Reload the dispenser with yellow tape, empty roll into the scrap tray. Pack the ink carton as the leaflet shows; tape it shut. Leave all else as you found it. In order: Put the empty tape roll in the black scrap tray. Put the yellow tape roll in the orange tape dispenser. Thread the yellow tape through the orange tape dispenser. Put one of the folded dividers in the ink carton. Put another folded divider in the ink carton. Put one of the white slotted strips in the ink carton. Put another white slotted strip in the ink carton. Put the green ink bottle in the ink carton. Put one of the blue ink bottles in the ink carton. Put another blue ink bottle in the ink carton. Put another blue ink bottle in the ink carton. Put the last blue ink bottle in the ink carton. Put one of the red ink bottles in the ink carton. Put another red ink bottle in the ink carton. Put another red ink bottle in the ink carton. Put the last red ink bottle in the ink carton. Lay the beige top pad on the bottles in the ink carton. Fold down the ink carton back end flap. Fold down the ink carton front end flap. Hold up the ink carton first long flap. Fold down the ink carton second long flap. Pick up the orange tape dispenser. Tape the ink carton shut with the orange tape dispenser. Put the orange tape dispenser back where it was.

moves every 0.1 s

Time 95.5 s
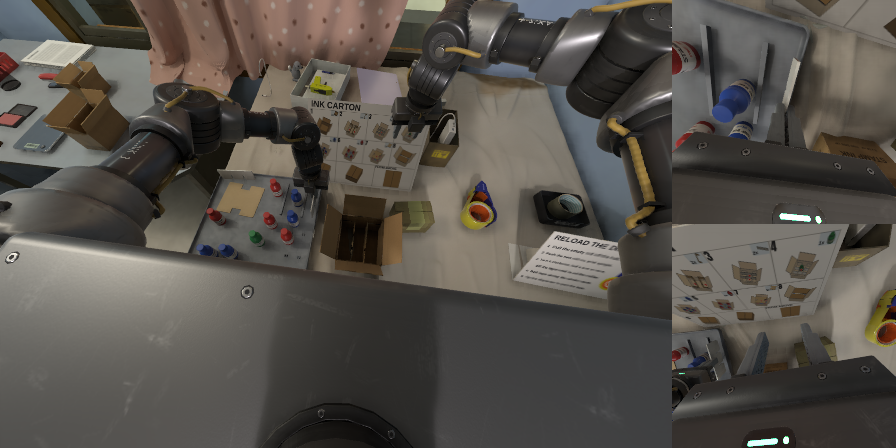C566 R551625377504597525600497497046e591542320 L481675357500600500599500486002e432577338

L504449496500510501500
L505441495499514501500e499455510
L507440493499518502500e504446509
L515445486499524502500e516443507
L523451479498530503500e529441503
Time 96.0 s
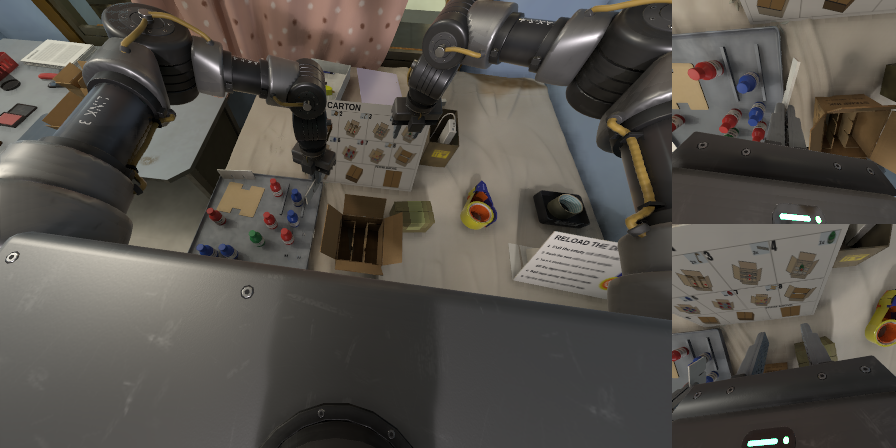C566 R551625377504597525600497497046e592542320 L487645352498600501588502453002e433553342

L530464472498534503500e538453499
L536479466498535503500e544473496
L539490463498536503500e548486494
L541497463497536503500
L541502463497537503500
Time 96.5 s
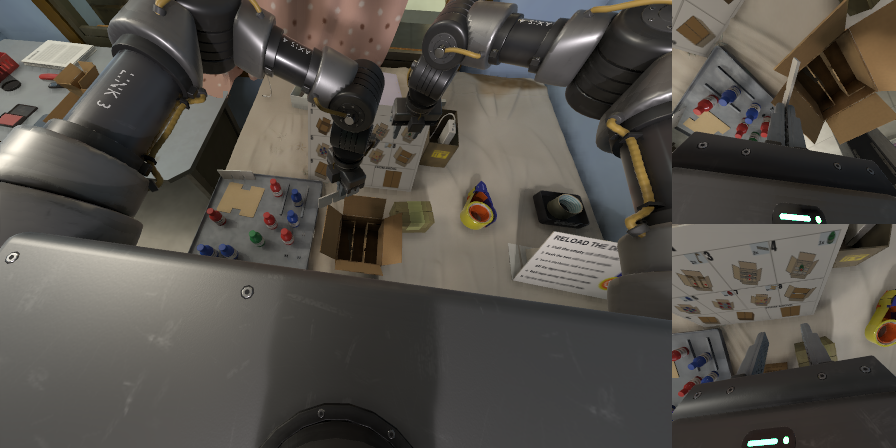C566 R551625377504597525600497497046e591542320 L506637334492600500540503408002e456539340

L540506464498536502500
L538517466498534502500
L532528470498530502500e544523483
L521532480498522501500
L511528490499513500500
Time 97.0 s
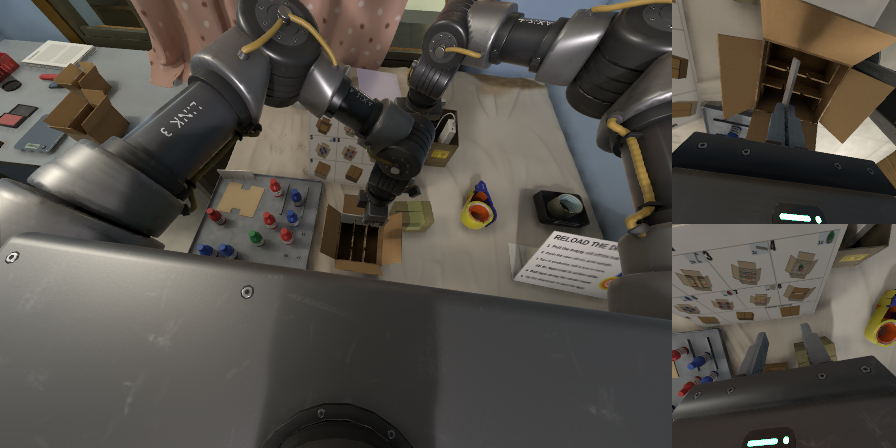C566 R551625377504597526600497497046e591542321 L522649319489599501488500401002e480546332

L503517497
L500505499500501500500
hold
hold
L500508501500499500500
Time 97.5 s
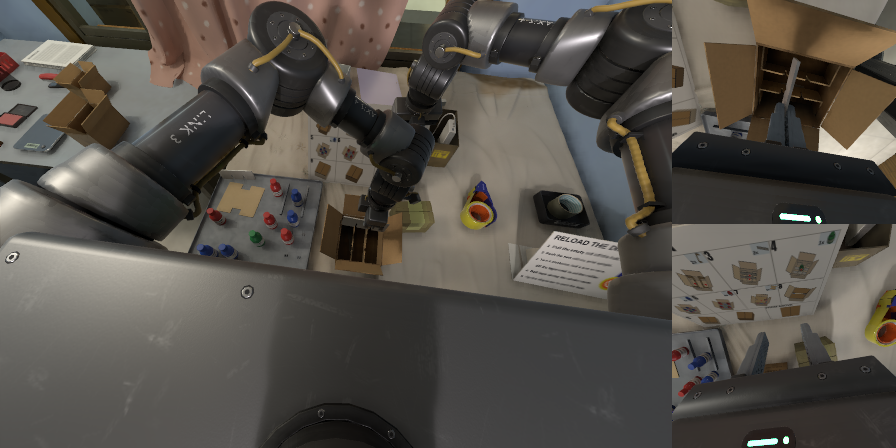C566 R551625377504597526600497497046e591542321 L523652318489599502485500401002e482549331

L499516502
L499517501500499500500
L499513500
L502508499500500499500
L503506499499500498500e494511502
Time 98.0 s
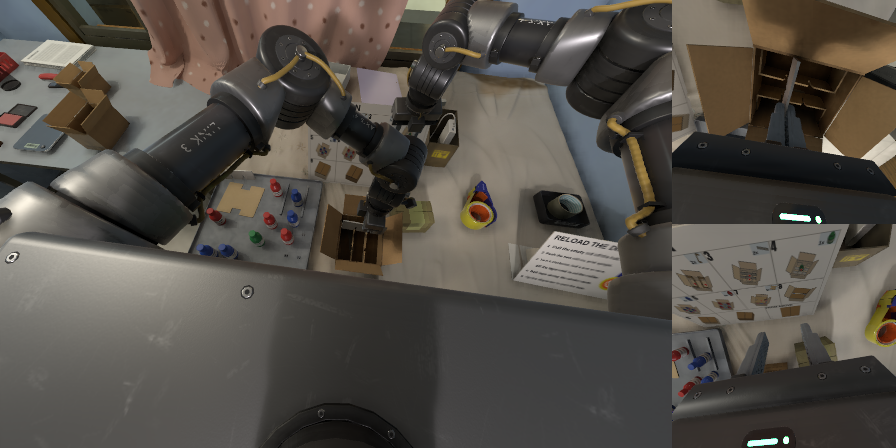C566 R551625377504597525600497497046e591542320 L523659319489599501486500401002e483555330

L501506500499500495500e484515507
L498508501499500492500e478514510
L497511500499500493500e480511508
L497515500500500495500e487513504
L498517500
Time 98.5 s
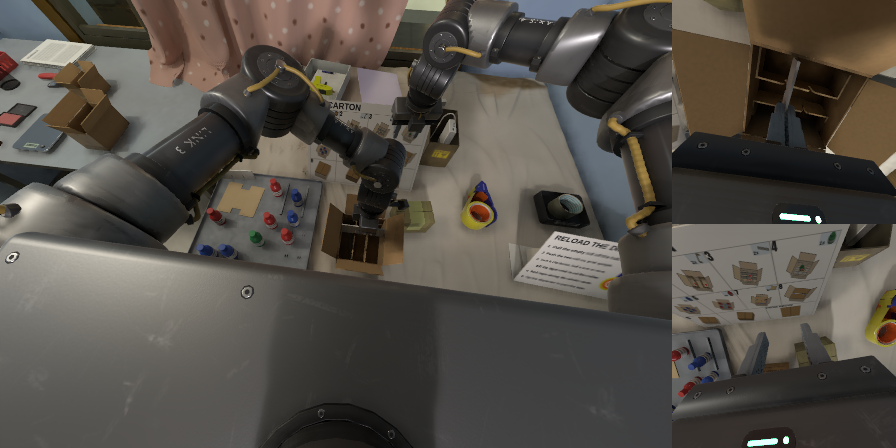C566 R551625377504597525600497497046e592542320 L523665319500600500486500401002e475562333

L499518500
L500519500e500520496
L500520500e496525496
L499522500
L499524500
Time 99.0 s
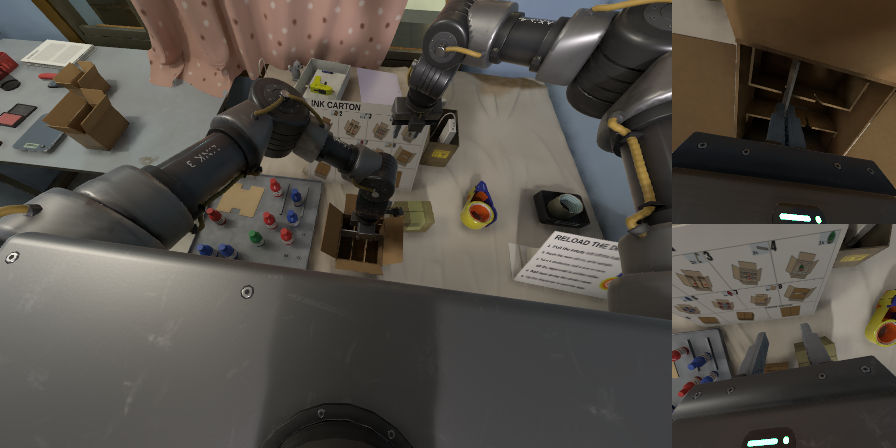C566 R551625377504597525600497497046e592542320 L522677319499600500486500401002e474573331

L501521500e498519494
L501516499e496521494
L500509499
hold
hold
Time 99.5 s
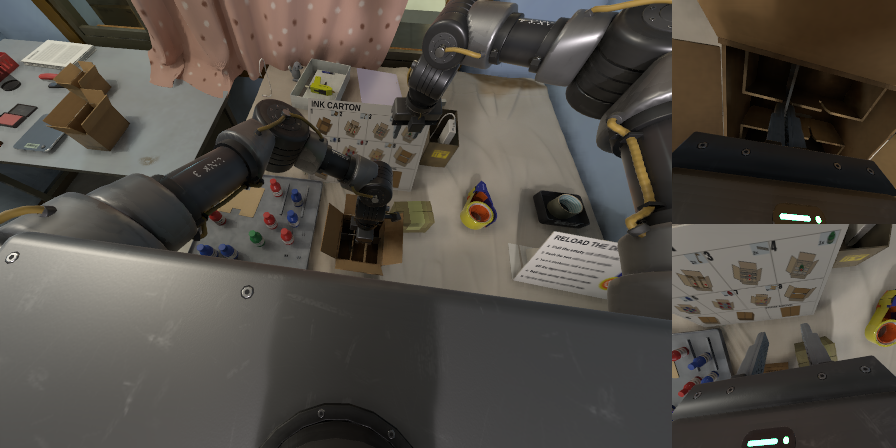C566 R551625377504597526600497497046e592542320 L523683319500600500486500401002e473580329

hold
L500500500499500501514
L500500500499500501511
L500500500500500500500
hold
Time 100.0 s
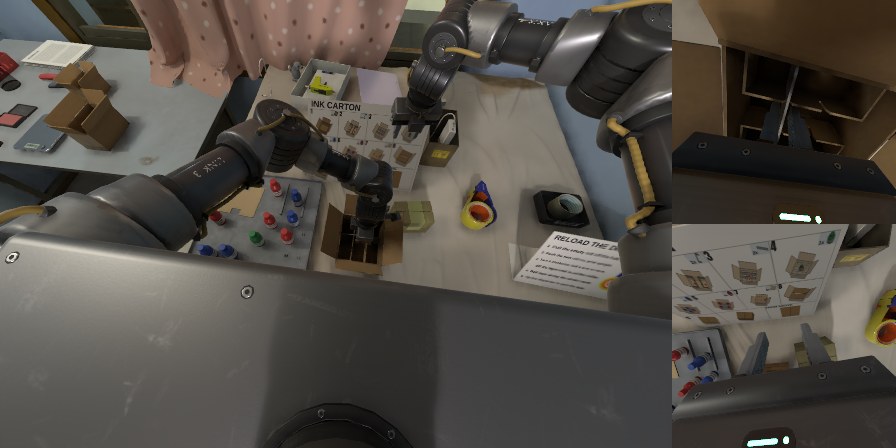C566 R551625377504597525600497497046e591542320 L522683319500600499486499401013e473580329

L499498500
L500490500
L500480500
L498467501
L495455503
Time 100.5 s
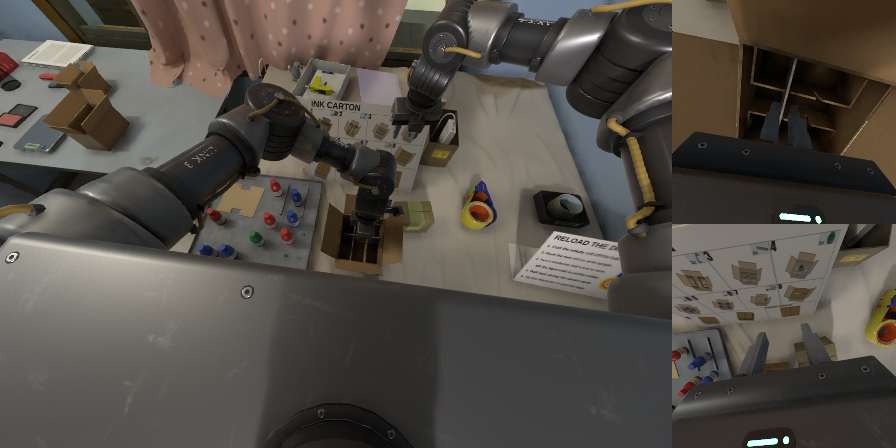C566 R551625377504597525600497497046e591542320 L522672319500600500486500401013e471575332

L486448508
L475447513
L462458522500499500500
L451472528e452468515
L444485531499499501500e448472511
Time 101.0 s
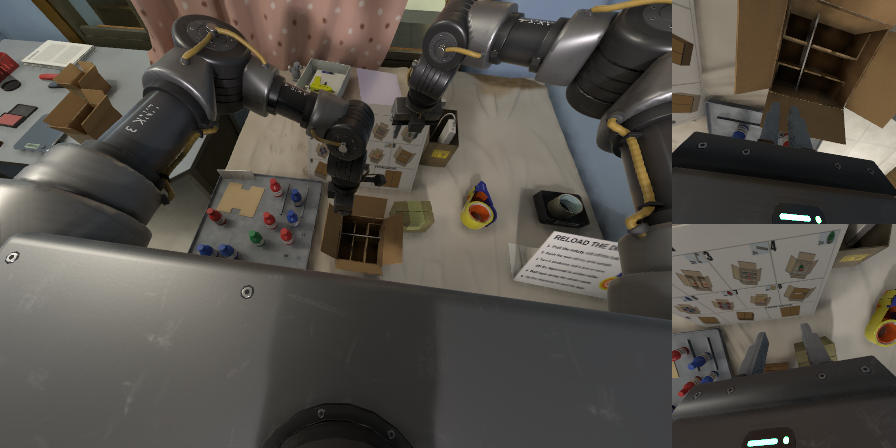C566 R551625377504597525600497497046e591542320 L504650330500600500487500401013e453556341

L443494531499499501500e445481507
L443499532500499500500
L442500532500499500500e442498499
L443498532500499500500e444497495
L442500531
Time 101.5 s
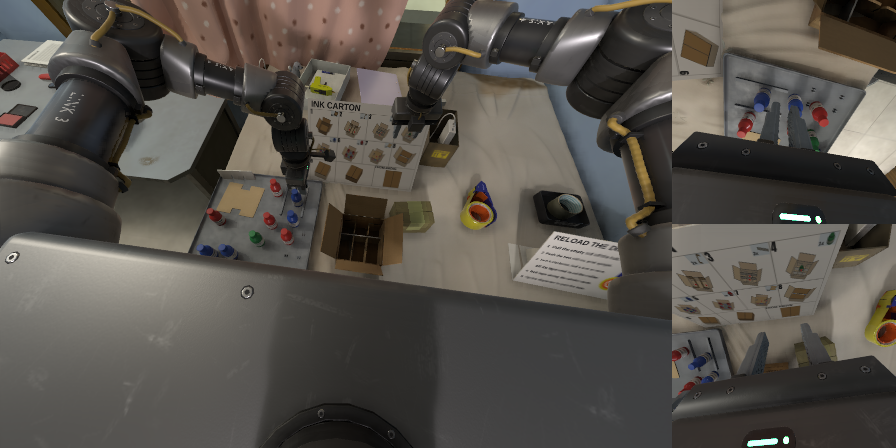C566 R551625377504597526600497497046e592542320 L473649347500600500489500401013e423550342

L443501531500499500500
L443500532500498500500
L444500532
L444499532
L442499532500499501500
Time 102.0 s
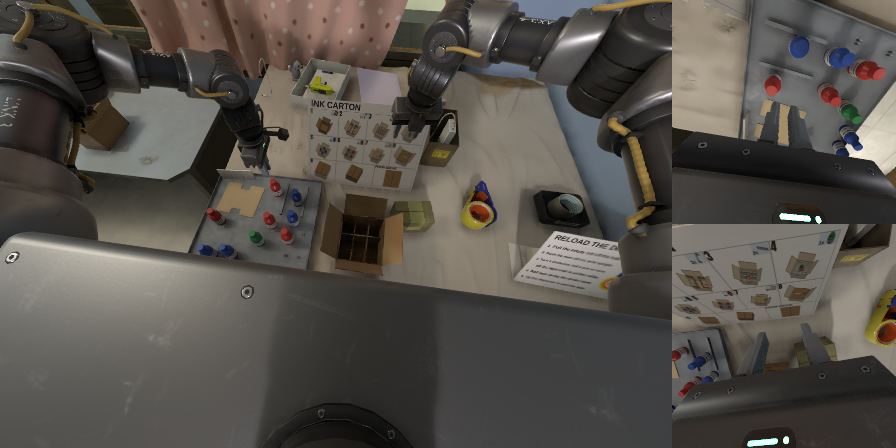C566 R551625377504597526600497497046e592542320 L441649365500600499491499400013e400548335

L443500532
L444503532501499500500
L445507531501499500500
L447518529
L454528526500499500500
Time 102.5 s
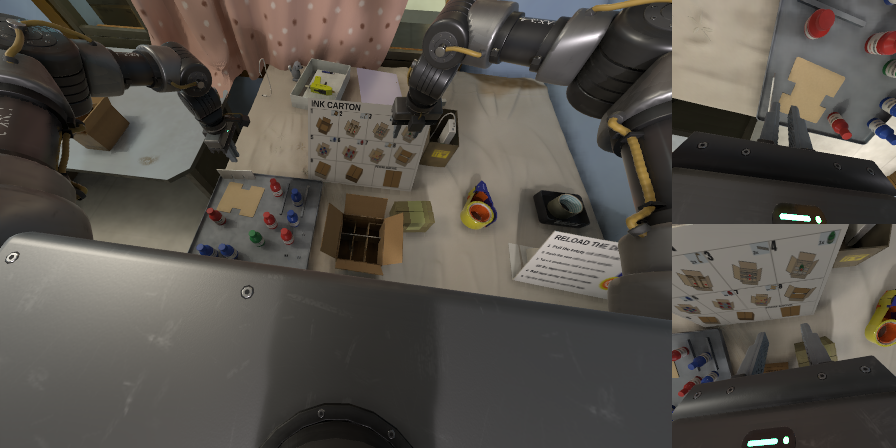C566 R551625377504597526600497497046e592542321 L412655381500600499493499400013e393551332

L468532518
L481528511
L492516505501500501500
L499505501
hold
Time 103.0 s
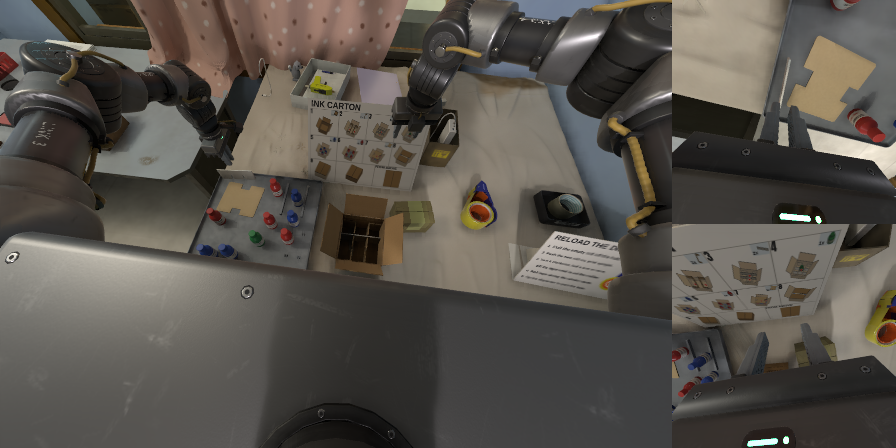C566 R551625377504597526600497497046e591542320 L404664385500600499493499400013e398560334

hold
hold
hold
L501500500
L501500500
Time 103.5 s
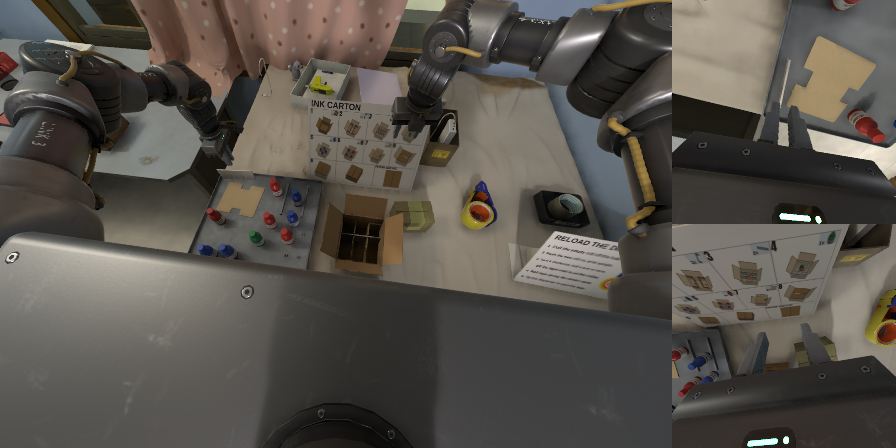C566 R551625377504597525600497497046e592542320 L405664385500600500493500400013e398560333

hold
hold
L500520500500498500505
L500539499500497500500
L500542499
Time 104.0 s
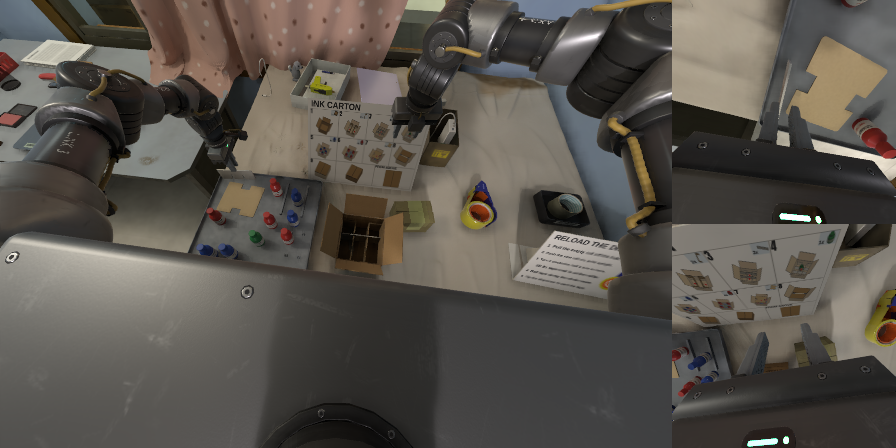C566 R551625377504597526600497497046e592542320 L405674385500600499496499400018e402567334

L500532501
L500517500
hold
hold
hold
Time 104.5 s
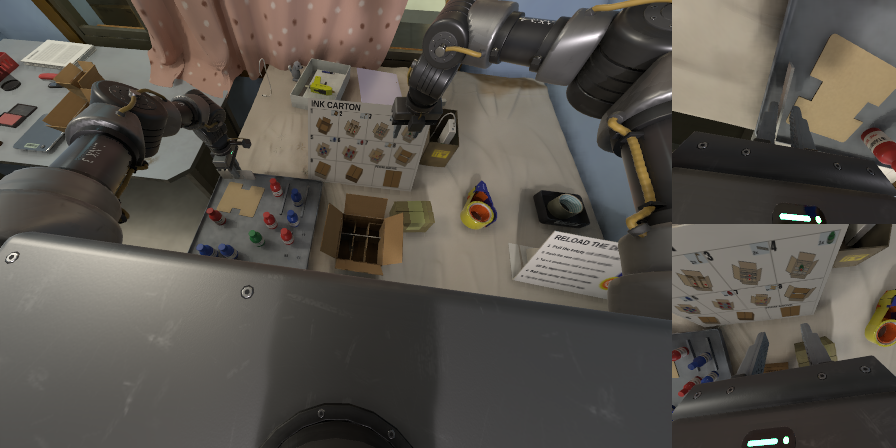C566 R551625377504597526600497497046e592542321 L404681385500600500496500400018e406575334

L500500501
hold
hold
hold
hold
hold
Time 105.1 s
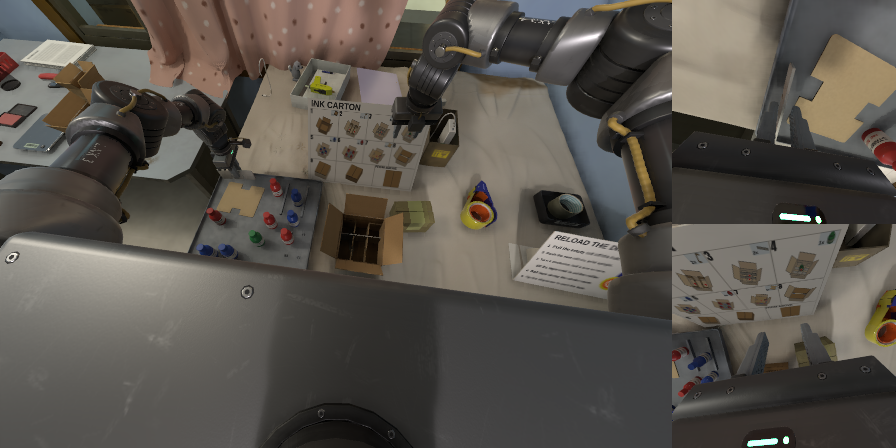C566 R551625377504597526600497497046e592542320 L405681385500600500496500400018e407575334

hold
L499499500
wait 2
L500500499
hold
L500500500500500500482
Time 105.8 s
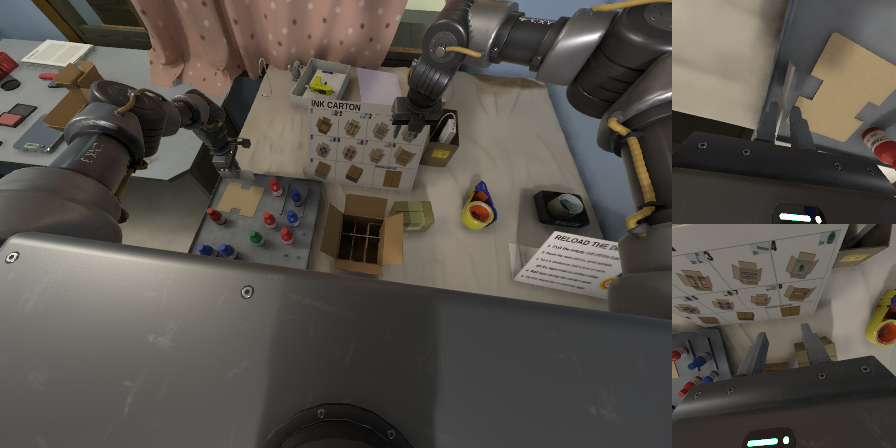C566 R551625377504597525600497497046e592542320 L404681385500600500496500400018e406575334

hold
hold
hold
L500495500
L500486500
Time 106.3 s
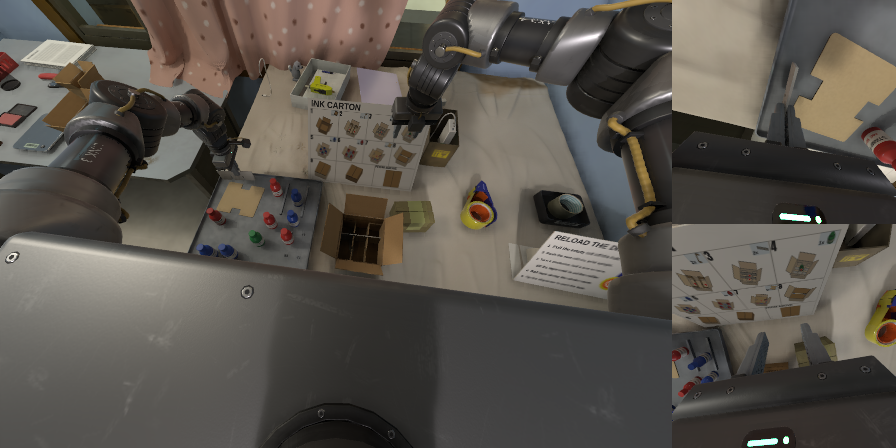C566 R551625377504597525600497497046e591542320 L404680385500600500496500400002e406574334

L503470498
L507454495
L510443492500500500500
L514438490
L520440486499501501500e485454495
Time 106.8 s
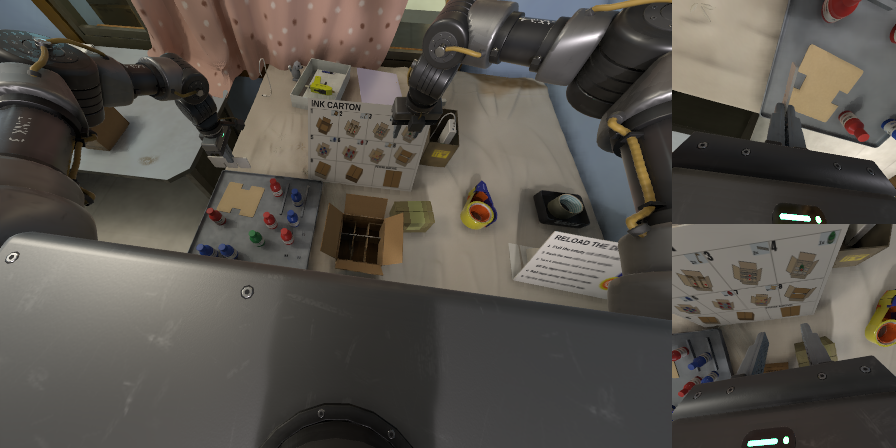C566 R551625377504597525600497497046e592542320 L408656383499600501496501400002e393554332

L529447481
L538460475499501501500
L546474469499501502500
L551486465
L554495464499501501500
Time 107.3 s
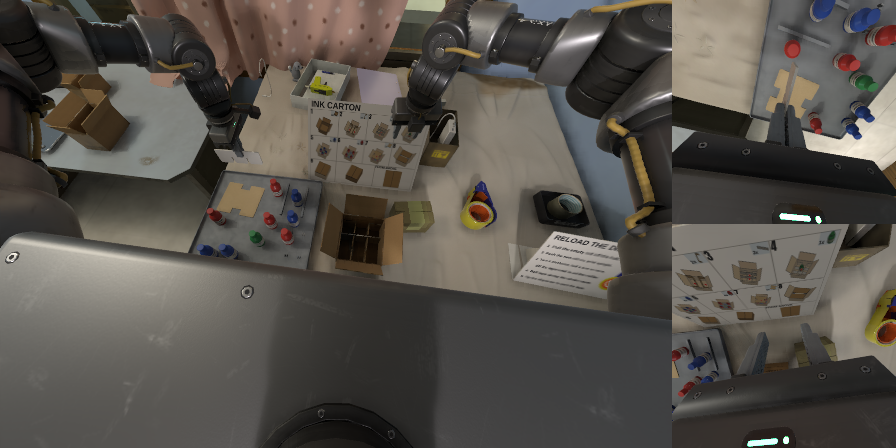C566 R551625377504597525600497497046e592542320 L429637369497600501494500400002e392540331

L554499464500501501500
L555500463500501501500e533499514
L554500464499501501500
L554500464499502501500
L555500463500502501500
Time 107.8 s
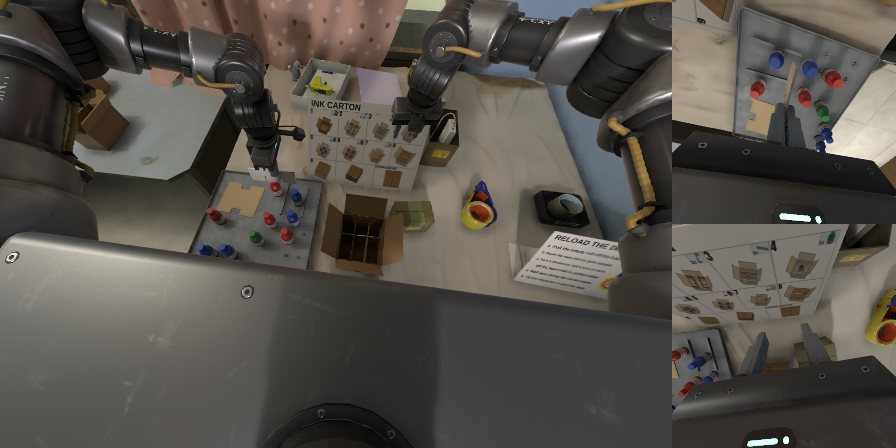C566 R551625377504597525600497497046e591542320 L459636349495600501491500400002e410540338

L553500464500501502500e556493512
L554500464e564489508
L554500464500501501500
L554500464500502501500
L553499465e564498495
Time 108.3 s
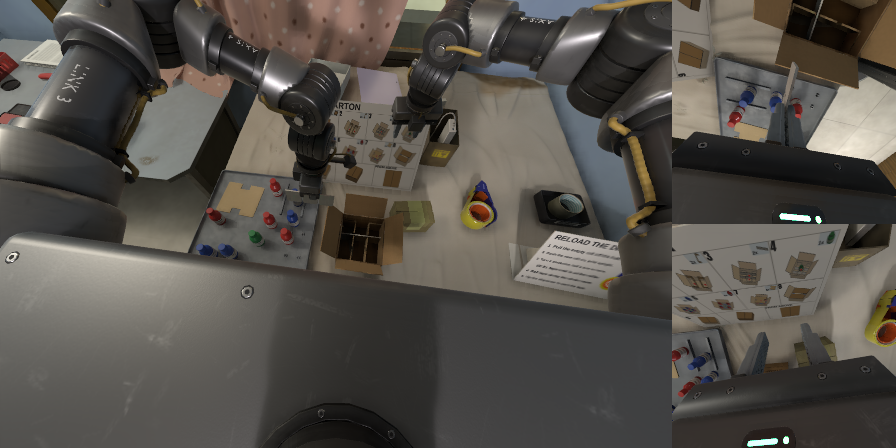C566 R551625377504597525600497497046e591542320 L487636330492600501489500401002e442538342

L553501464500501501500e569493489
L553504464500501501500e566498485
L551512466500501501500
L547524469500501501500
L537530476
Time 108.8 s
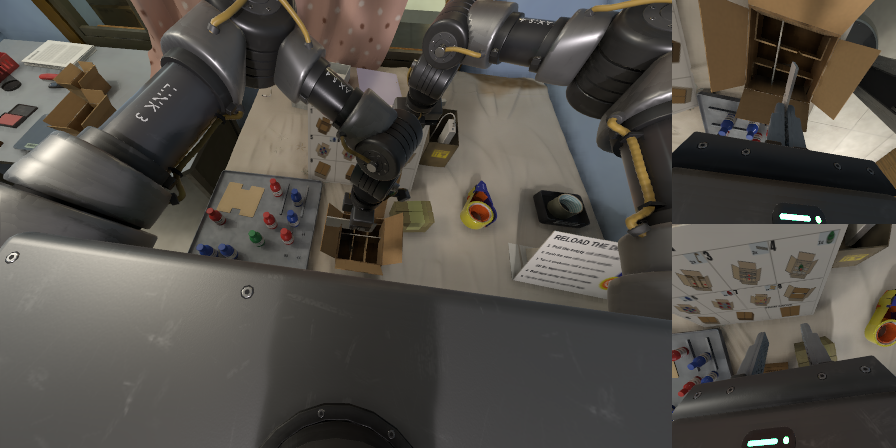C566 R551625377504597526600497497046e591542321 L515642311489599501487500401002e476542334

Re500499500 L524530484500501500500e527531487
L512522492e511523493
L503510497e503512498
L500502499e500503500
hold
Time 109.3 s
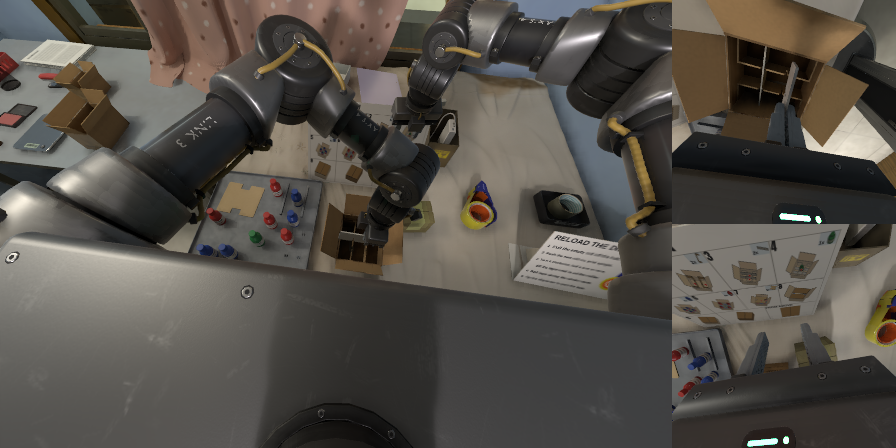C566 R551625377504597525600497497046e591542320 L522652306489599501487500401002e484552330

hold
L501508500500501501500
L501516500
L501517500
L500513501500500500500
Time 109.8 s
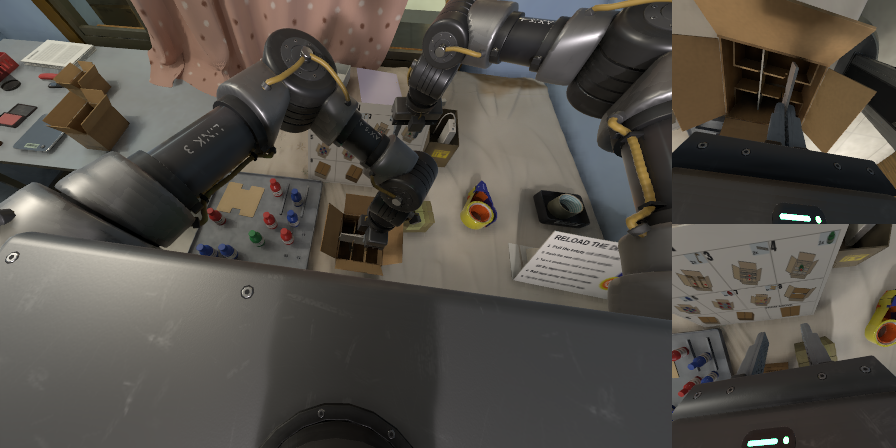C566 R551625377504597525600497497046e591542320 L523657306488599501486500401002e485556329

L501509500499500499500
L503507499499500498500
L501506499499500495500
L498507500499500492500e479513510
L497511501499500493500e477520509
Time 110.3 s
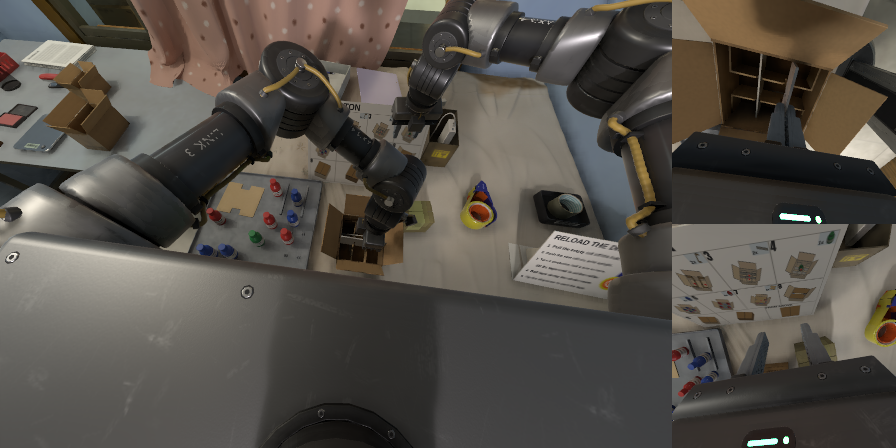C566 R551625377504597526600497497046e591542321 L523661307495600500486499401002e481560331

L496515500499500495500e485521504
L498517500e494516500
L499518500e498515498
L500519500e500516496
L500520500e498521495
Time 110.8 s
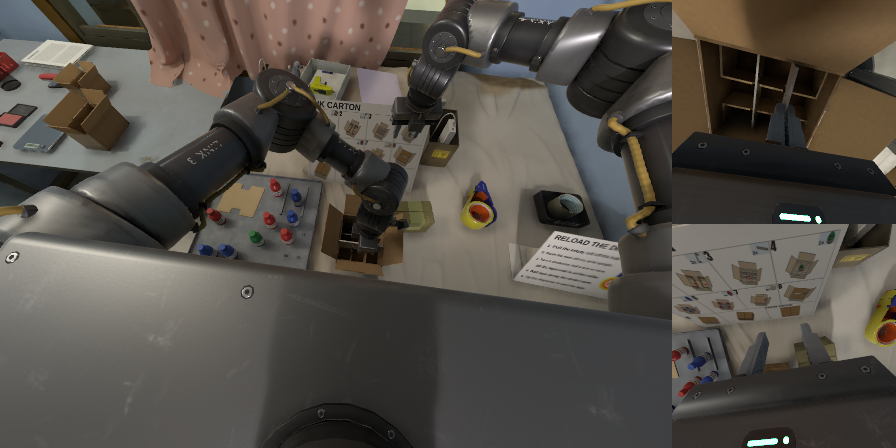C566 R551625377504597526600497497046e591542320 L522670307499600499486499401002e477570331

L500522500e496526494
L499523500e497524494
L500521500
L500516499
L500509499
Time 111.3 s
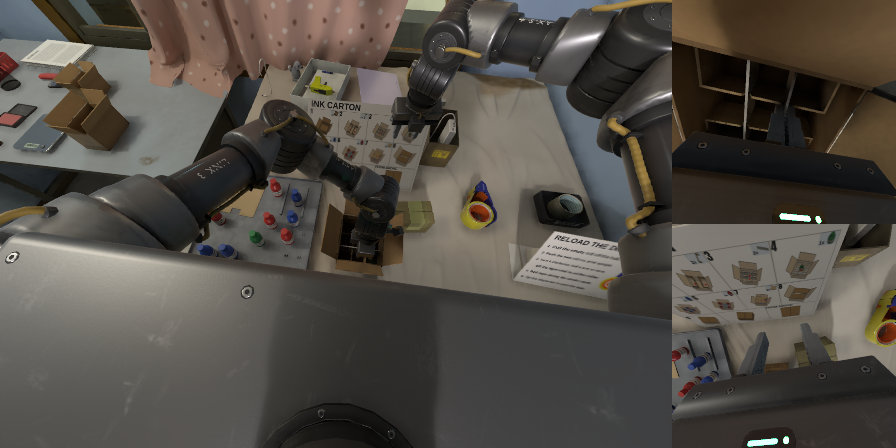C566 R551625377504597525600497497046e591542320 L522682307499600499486499401002e476580328

hold
hold
L500500501500500500514
L500500501500500500511
hold
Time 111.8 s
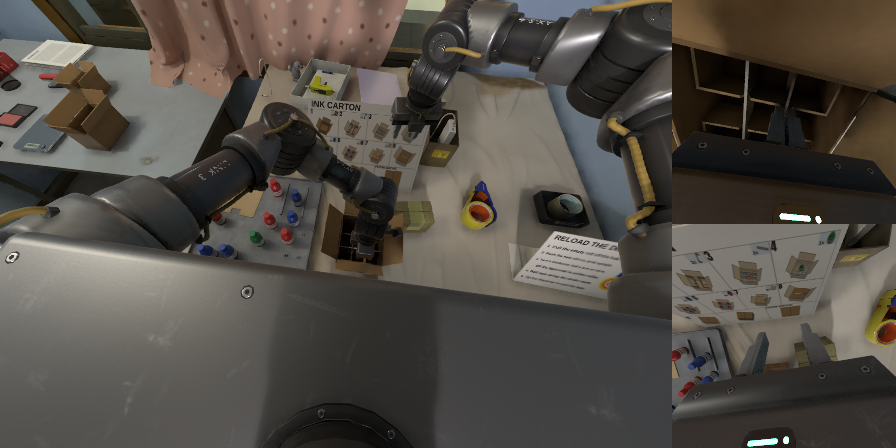C566 R551625377504597526600497497046e591542320 L522682307499600499486499401005e475581328

hold
L500497499
L500483499
L500468500
L500458500
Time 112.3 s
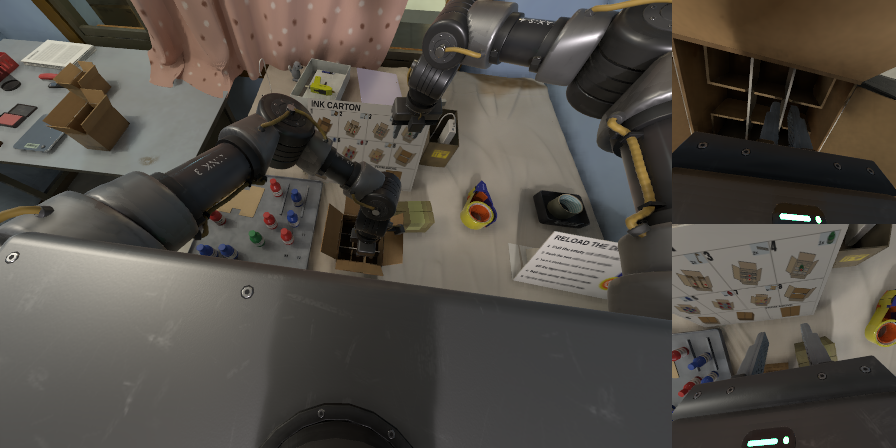C566 R551625377504597525600497497046e591542320 L522675307499600499486499401013e475576330

L500457500
L500473500
L500490499500500501500
hold
hold
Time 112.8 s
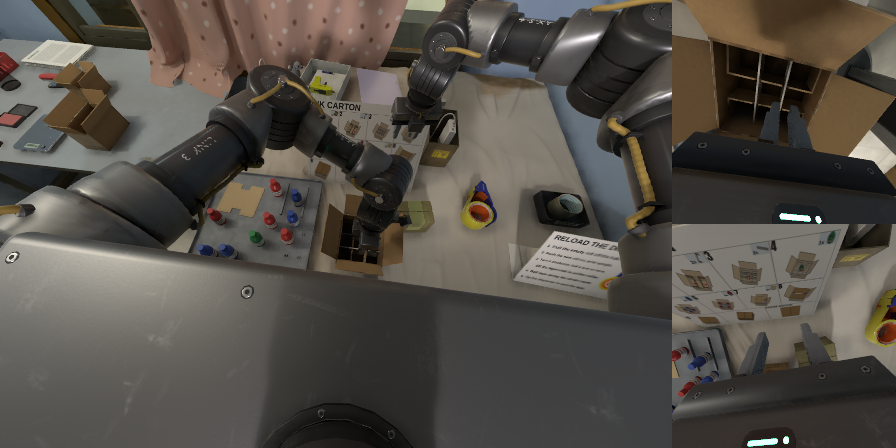C566 R551625377504597525600497497046e591542320 L522663307499600499486499401013e475568332

L500500500
R500495500e500496500 L499496500e499496500
R500488500e500489500 L500489500e499489500
R500481500e500481500 L500481500e500481500
R499475499e500476500 L500475499e500476501
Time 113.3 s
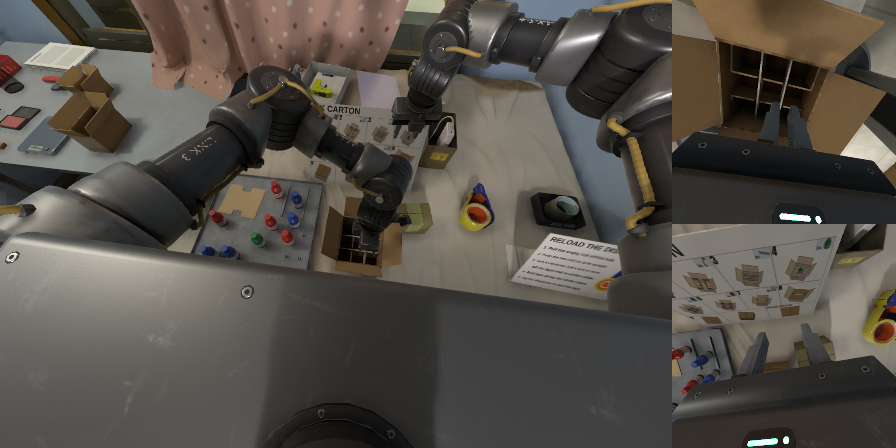C566 R551625377504597525600497497046e591542320 L522663307499600499486499401013e475568332

R499473499e500476500 L500474499e500475501
R500476499e500478500 L500476500e500477501
R500481500e500481500 L500480501e500480500
R500481500e500481500 L499481500e499480500
R500479500e500479500 L499479500e499479500
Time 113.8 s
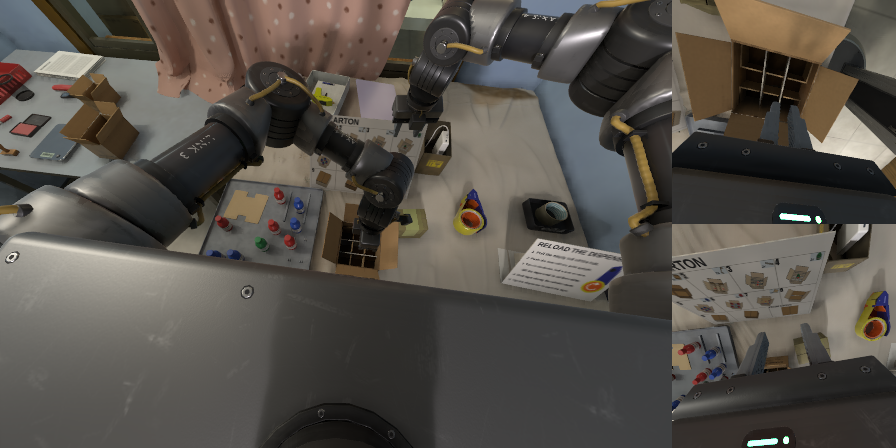C566 R551624377504597525600497497046e592541320 L522662307499600499486499401013e475567332

R500478500e500478500 L500478500e500478500
R500482500e500481500 L500482499e500481499
R500488500e499486500 L500489499e500487499
L500496500
hold
